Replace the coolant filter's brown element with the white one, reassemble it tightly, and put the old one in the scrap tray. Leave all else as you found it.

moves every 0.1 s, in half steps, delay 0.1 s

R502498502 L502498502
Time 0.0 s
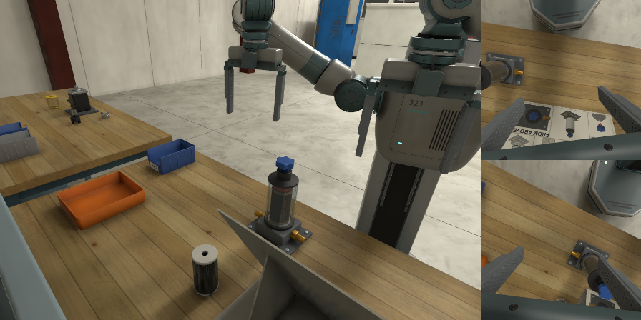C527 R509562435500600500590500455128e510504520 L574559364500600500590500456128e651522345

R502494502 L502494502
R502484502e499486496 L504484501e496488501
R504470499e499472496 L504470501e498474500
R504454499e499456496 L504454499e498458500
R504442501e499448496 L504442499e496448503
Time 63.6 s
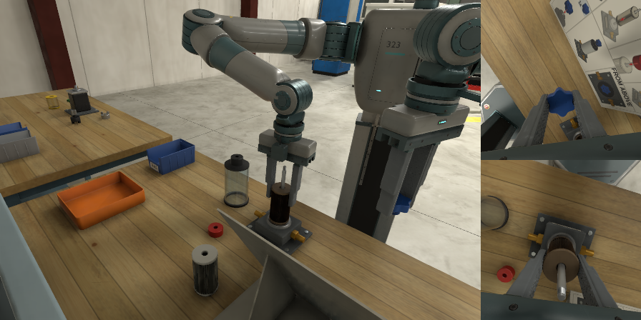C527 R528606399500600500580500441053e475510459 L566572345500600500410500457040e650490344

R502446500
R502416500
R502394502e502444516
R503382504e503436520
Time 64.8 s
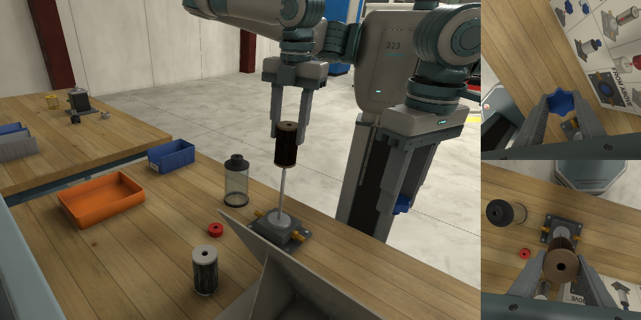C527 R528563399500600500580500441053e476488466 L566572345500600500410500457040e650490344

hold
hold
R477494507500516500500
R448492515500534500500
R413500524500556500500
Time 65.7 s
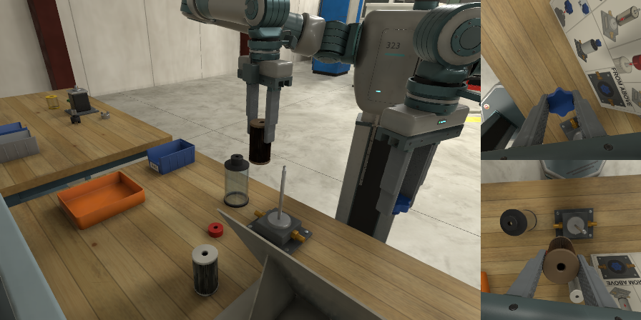C527 R507565405501600500547500412053e471493484 L566571346500600500410500457040e650490344

R375536534500582502500
R374536536500580502500e490530560
R376536536500580502500e493526551
R374538536500580502500e496526543
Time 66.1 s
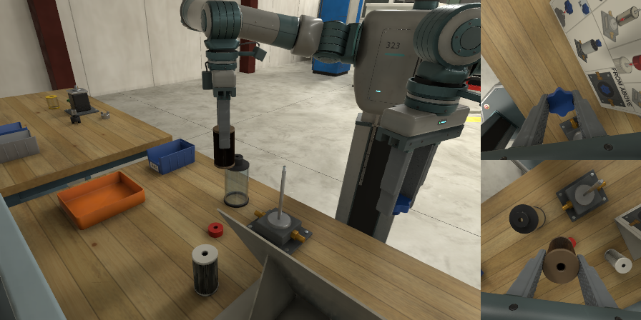C527 R485572410501600500500500400053e469499495 L566572345500600500410500457040e651490344

R375540534500580502500e497526535
R373542534500580502500e498526527
R373542532500580502500e498522516
R373544534500580502500e497522508
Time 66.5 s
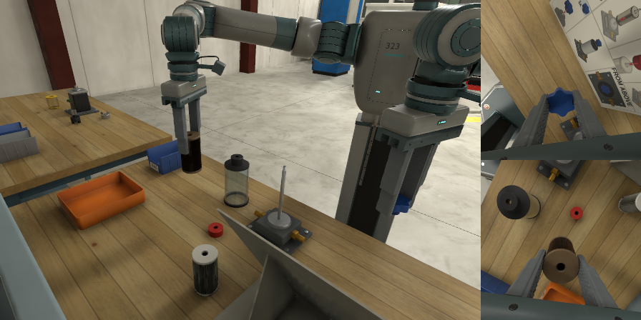C527 R463579416501600500453501411053e469504501 L566572345500600500410500457040e651490344

R375544534501580504500e498520500
R377544531499582504500e497518490
R377544531501582504500
R377544529500580502500
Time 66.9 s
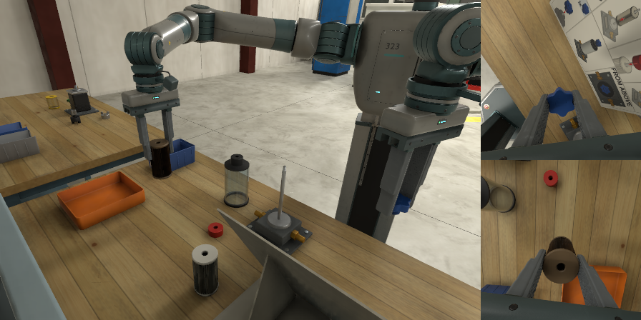C527 R441588422501600500417501444053e468507501 L566572345500600500410500457040e651490344

R377546531500580502500
R381548531499578504500
R389546528499574504500
R414544522501558504500
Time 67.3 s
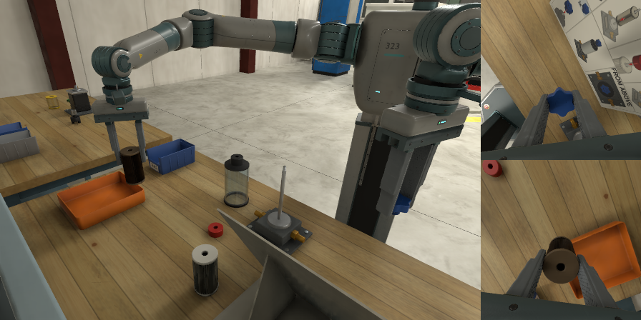C527 R420596427501600500401501488053e468512494 L566572345500600500410500457040e651490344

R445540512500540502500
R475526506
hold
R502500500498502502500
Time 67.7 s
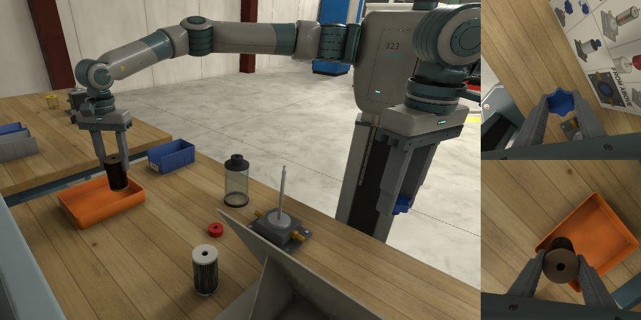C527 R410603429501600500401501511053e468515489 L566572345500600500410500457040e651490344

hold
R504496501
hold
R502508502
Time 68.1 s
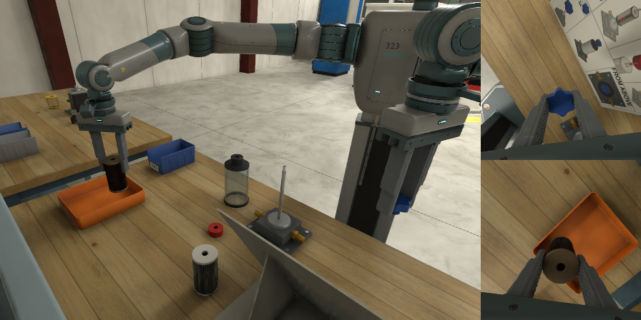C527 R410603429500600500401500511053e468515490 L566572345500600500410500457040e651490344

R504532501
R504552501
R504562501e500528470
R502556502
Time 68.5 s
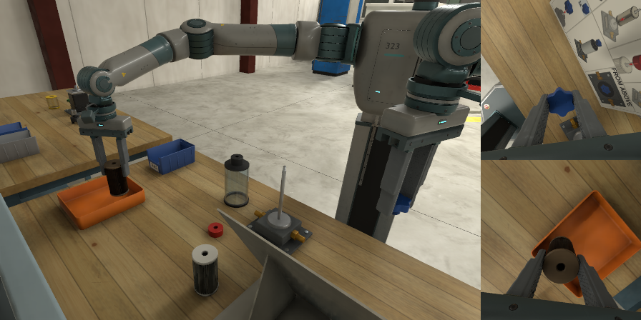C527 R410610430500600500401500511053e468518488 L566572345500600500410500457040e651490344

R502542502
R504524501
R504510501
R504502501500500500525
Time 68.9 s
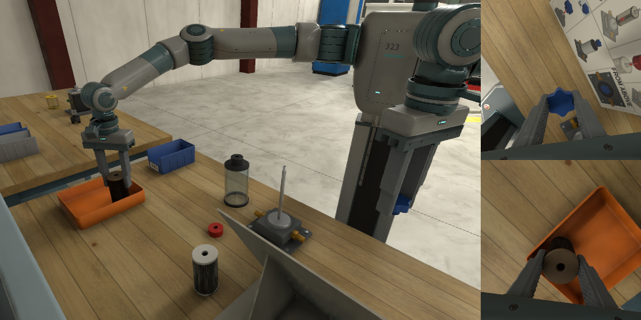C527 R410617430500600500401500511053e468521486 L566572345500600500410500457040e651490344

hold
hold
hold
hold
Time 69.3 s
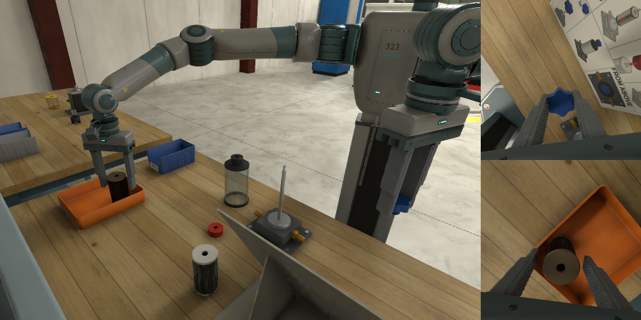C527 R410618430501600500401501511078e468521486 L566572345500600500410500457040e651490344

hold
hold
hold
R504494501
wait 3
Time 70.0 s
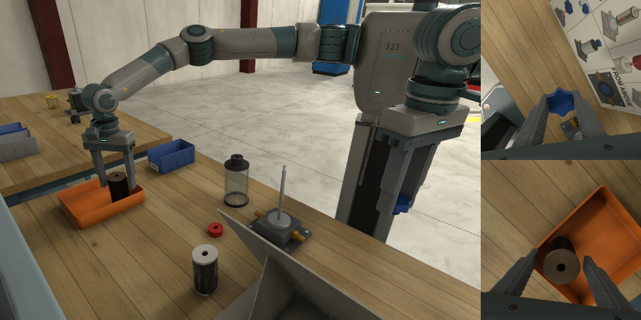C527 R410617430500600500401500511078e468521486 L566572345500600500410500457040e651490344

hold
R503466504
R502438502
R508416499500508502500
R519414489500520500500
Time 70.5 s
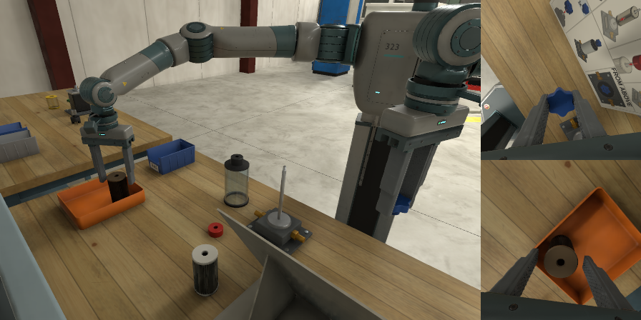C527 R410610430500600500401500512078e468517489 L566572345500600500410500457040e651490344

R539426464500540500500
R562442439500560500500
R581462418502574500500
R592474408502580500500
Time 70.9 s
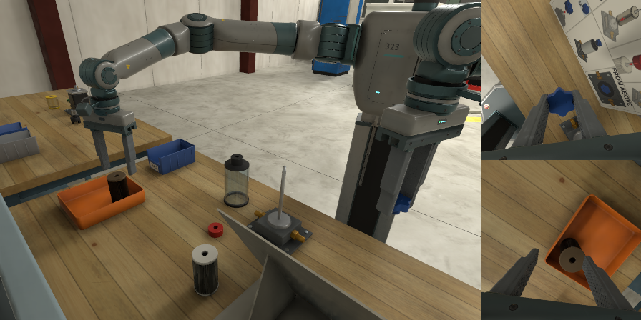C527 R419599421500600500409500541078e468511488 L566572345500600500410500457040e651490344

R598484406500582500500e508474442
R598488406500582500500
R600492405498582500500
R600494405500582498500
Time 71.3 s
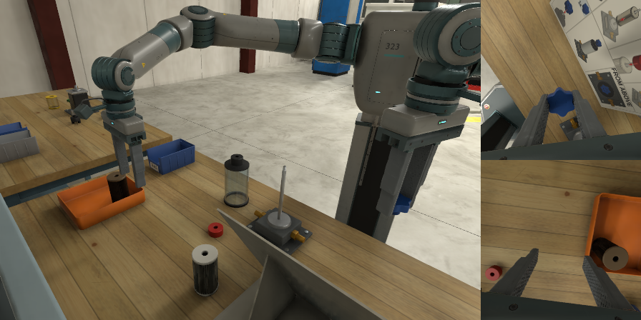C527 R435597404499600500439499579078e470507479 L566572345500600500410500457040e651490344

R600498405500582498500
R598500404500584498500
R598502406498584500500
R598502406498582500500
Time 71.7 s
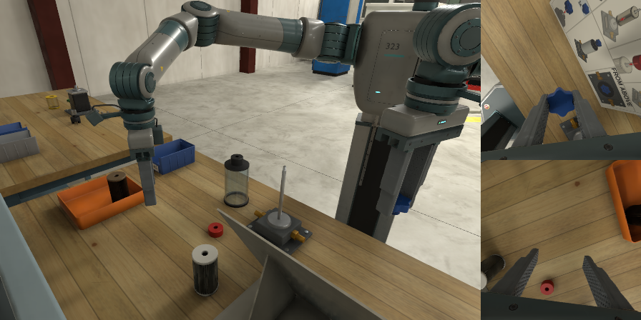C527 R451598387500600500484500599078e473505466 L566572345500600500410500457040e651490344

R598504406500582500500e537490404
R598506404500582500500
R598508404500582500500
R598512406500582500500
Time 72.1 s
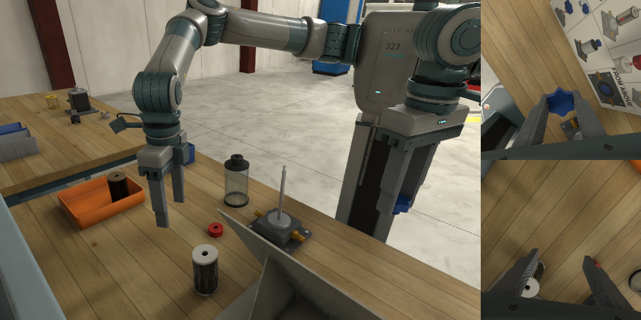C527 R467599371500600500532500595078e479503451 L566572345500600500410500457040e651490344

R592514410498578500500
R586516419498572500500
R563520443500554500500
R540524466500534500500
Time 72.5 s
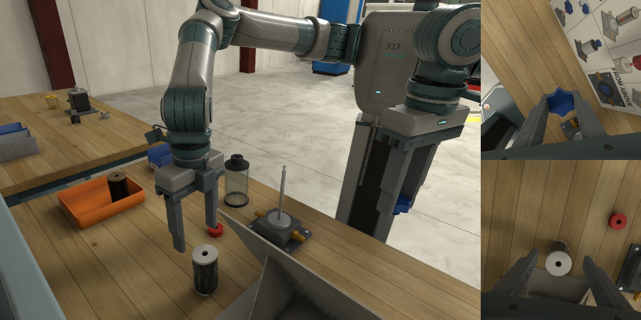C527 R481603356500600500569500573078e487504436 L566572345500600500410500457040e651490344

R520518485
R510510497498506500500
hold
R502498502
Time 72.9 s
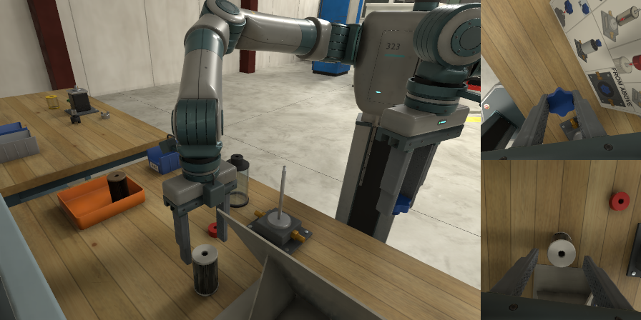C527 R483605354500600500574500568078e489505434 L566572345500600500410500457040e651490344

hold
hold
R502528502
R503558504
R503572504
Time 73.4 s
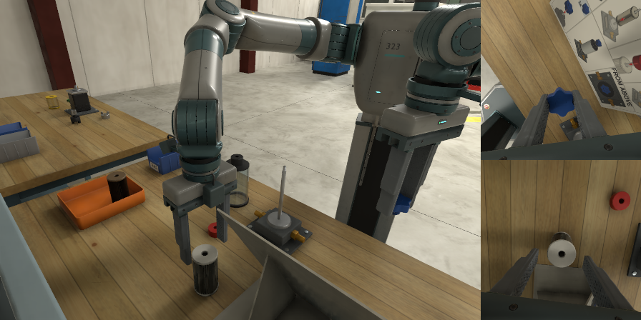C527 R483608354500600500574500568078e489508433 L566572345500600500410500457040e651490344

R502564502
R502540502
hold
hold
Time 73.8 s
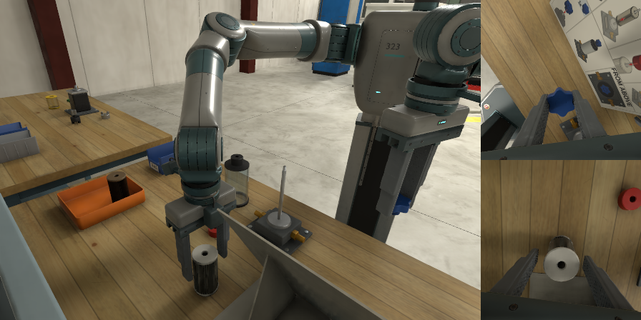C527 R483618354500600500574500568078e489513432 L566572345500600500410500457040e651490344

hold
R502498502
R502498502500500500460
R502498502500500500460
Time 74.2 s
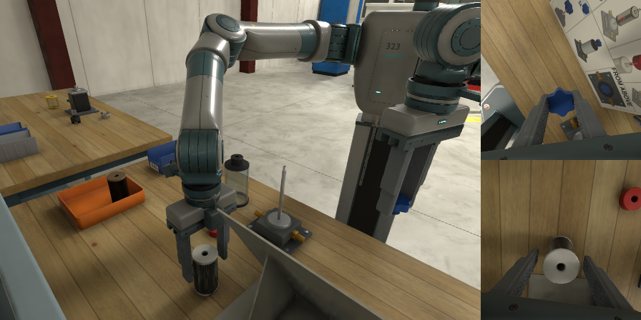C527 R483618355500600500574500568078e489514432 L566572345500600500410500457040e651490344

R502498502500500500460
R502496502500500500460
R502496502500500500490
R502496502500500500490
R502482502500500500490
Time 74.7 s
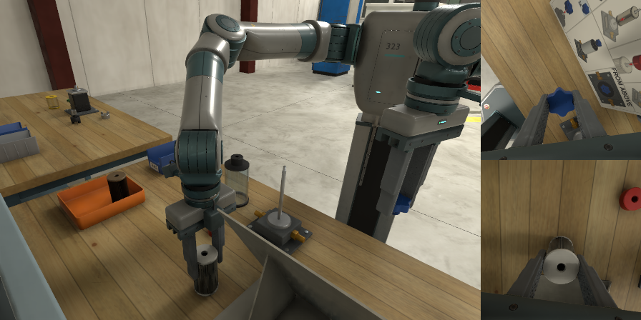C527 R483618354500600500574500568052e489514432 L566572345500600500410500457040e651490344

R502454502
R502430502
R504418499e504454501
R504432499e506464497
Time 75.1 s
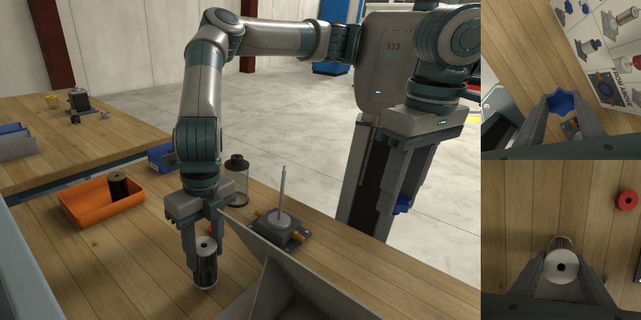C527 R483610354500600500574500568052e488508434 L566572345500600500410500457040e651490344

R504458499
R502482502
hold
hold
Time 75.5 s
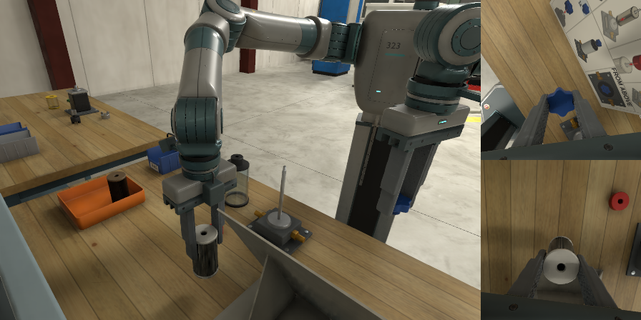C527 R483605354501600500574500568052e489505434 L566572345500600500410500457040e651490344

hold
hold
hold
R509466507
R516436516500498502500
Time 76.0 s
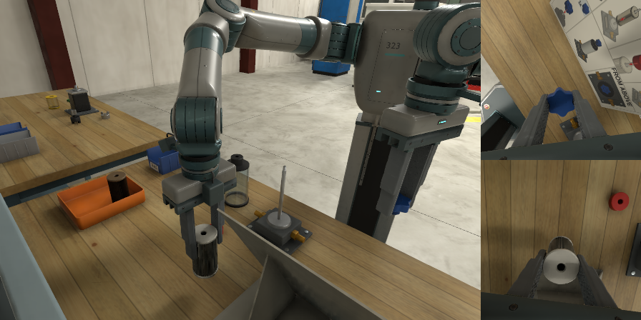C527 R483604355501600500574500568052e488504434 L566572345500600500410500457040e651490344

R531406532500488502500
R547394548500474500500
R563396560500458500500
R573404571502448500500
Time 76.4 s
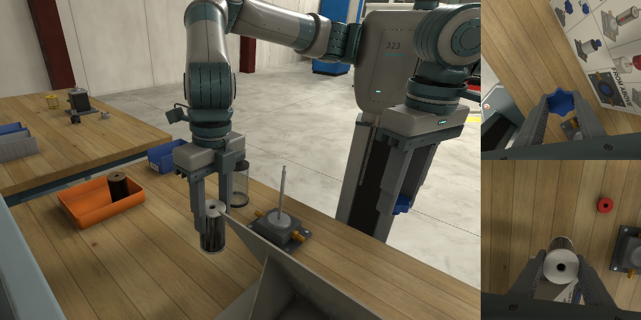C527 R490587361499600499564501576052e485492443 L566572345500600500410500457040e651490344

R580414578502442500500
R584420581502438498500
R588426583502438498500
R591430586502438498500e493458551
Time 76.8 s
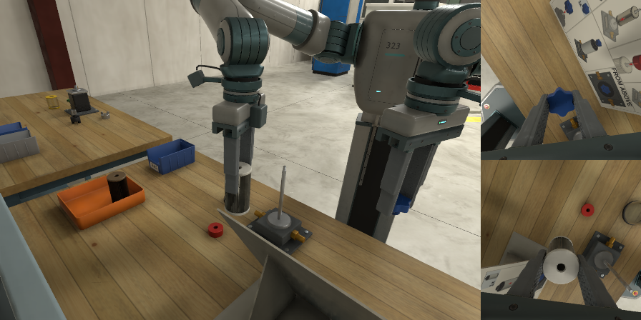C527 R503574374500600499534501594052e482483455 L566572345500600500410500457040e651490344

R591436588502438500500
R593440590502438500500 L504498499498500500500
R591452590504440499500
R587464587504444499500
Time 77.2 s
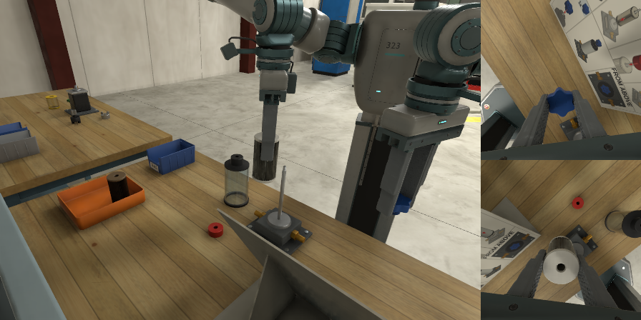C527 R519564389499600499499501600052e481476464 L566572345500600500410500457040e651490344

R570484569502458498500 L502498502
R551498549502472498500
R530506528
hold
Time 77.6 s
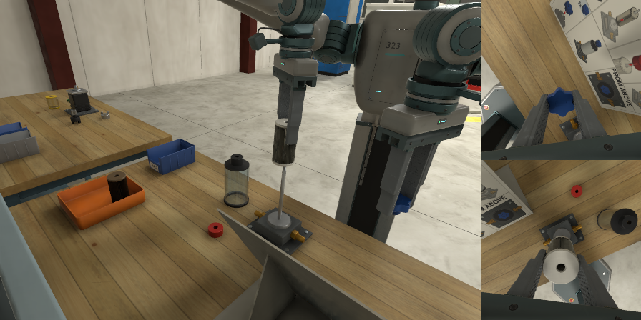C527 R528562399500600500479500598052e481476467 L566572345500600500410500457040e650490344

hold
R504498501
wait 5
R502500502
hold
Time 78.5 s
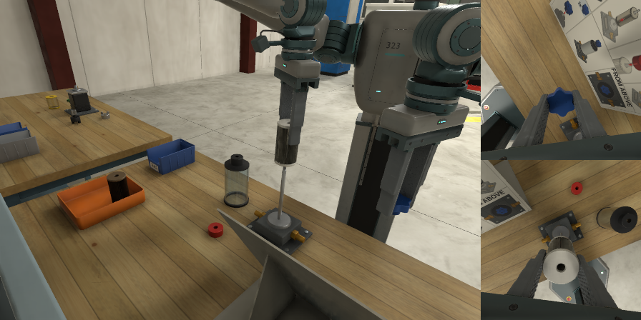C527 R529563399501600500478500598052e481476467 L566572345500600500410500457040e650490344

hold
hold
R505510503
R503526504e501508490
R503536504
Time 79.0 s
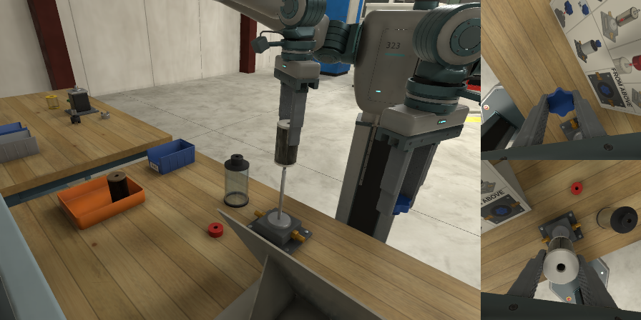C527 R529564399500600500478500598052e480477467 L566572345500600500410500457040e650490344

R504536501
R504526501
hold
hold
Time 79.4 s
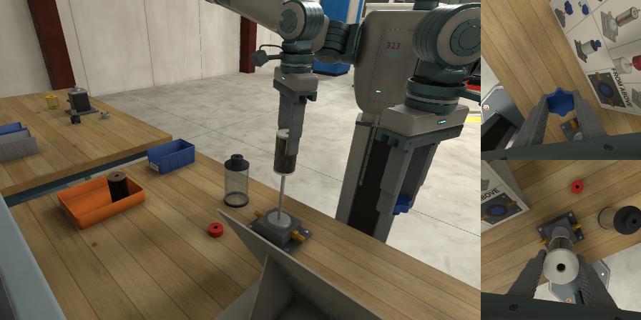C527 R529570399501600500478500598052e480479465 L566572345500600500410500457040e650490344

hold
hold
R502526502
R502556502
R502584502
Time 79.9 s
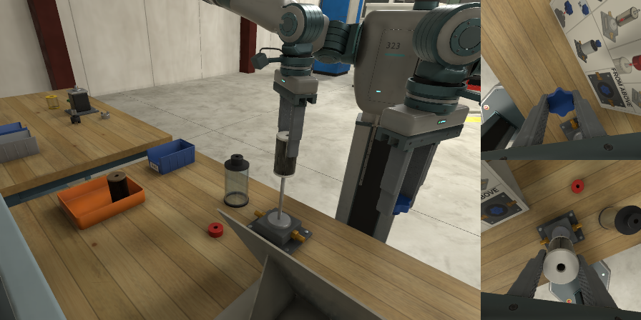C527 R529573399500600500478500598052e480481464 L566571345500600500410500457040e650490344

R504598501e495548464
R502604502e497552462
R502604502e493568467
R502598502e488584475
